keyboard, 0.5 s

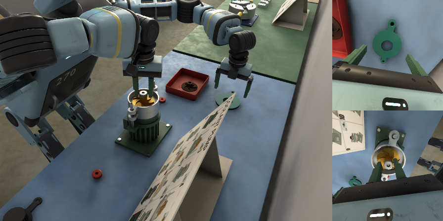R -55 518 697, 0 100 0, -100 0 5, 32. L 278 641 897, -1 100 0, 89 1 -46, 110. Base. Camera 707, 2 65 76, 100 -3 0

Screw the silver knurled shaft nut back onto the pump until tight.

R> q37
